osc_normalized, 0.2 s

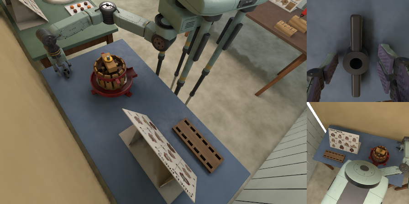R 787 -225 26, 0 0 -100, 100 1 0, 58. Base. Camera 695 585 840, -33 -39 -86, -87 48 12

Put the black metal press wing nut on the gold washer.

[-0.002, -0.003, -0.020, 0.000, 0.000, 0.000, 0.70, 0.000, 0.000, 0.000]
